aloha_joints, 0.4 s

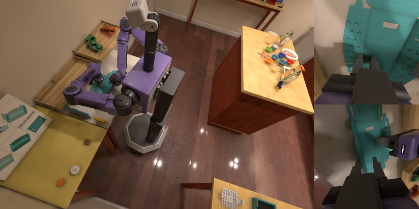R joints 110 8 52 129 -102 -80 63, 368 -18 861, 50 0 -86, 86 0 50, 36. L joints 85 19 72 90 -72 -83 7, 476 20 814, 2 0 -100, -100 0 -2, 23. Torso joints 756. Base. Camera -180 543 1865, 11 -49 -86, -89 -43 13
[1.477, 0.326, 1.260, 1.565, -1.264, -1.449, 0.122, 0.25, 1.918, 0.144, 0.914, 2.243, -1.775, -1.400, 1.108, 0.38, 0.756, 0.000, 0.000, 0.000]

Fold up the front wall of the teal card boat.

[1.466, 0.323, 1.255, 1.556, -1.273, -1.443, 0.112, 0.25, 1.923, 0.160, 0.885, 2.206, -1.843, -1.382, 1.069, 0.38, 0.755, 0.000, 0.000, 0.000]
